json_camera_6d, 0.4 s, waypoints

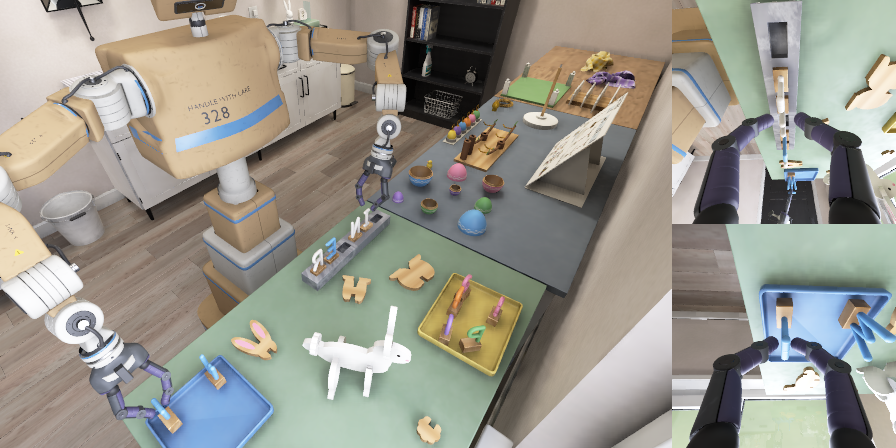R -347 349 673, 32 83 46, 64 -55 54, 13, tips 0 -14 146, 0 16 147. L 97 -60 1051, -20 88 43, 77 41 -49, 23, tips 0 20 146, 0 -20 147. Base. Camera 1547, -2 -75 -66
{"right": {"position": [-0.347, 0.349, 0.673], "rotation": [-0.699, -0.115, 0.706, 0.637, -0.548, 0.542], "gripper": 0.013, "thumb": [0.000, -0.014, 0.146], "index": [0.000, 0.016, 0.147]}, "left": {"position": [0.097, -0.060, 1.051], "rotation": [0.612, -0.233, 0.756, 0.766, 0.413, -0.493], "gripper": 0.023, "thumb": [0.000, 0.020, 0.146], "index": [0.000, -0.020, 0.147]}, "base": [0.000, 0.000, 0.000]}

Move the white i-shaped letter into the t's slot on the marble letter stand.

{"right": {"position": [-0.347, 0.337, 0.663], "rotation": [-0.699, -0.114, 0.706, 0.637, -0.548, 0.542], "gripper": 0.023, "thumb": [0.000, -0.021, 0.146], "index": [0.000, 0.020, 0.147]}, "left": {"position": [0.096, -0.060, 1.052], "rotation": [0.611, -0.231, 0.757, 0.766, 0.412, -0.493], "gripper": 0.023, "thumb": [0.000, 0.020, 0.146], "index": [0.000, -0.020, 0.147]}, "base": [0.000, 0.000, 0.000]}
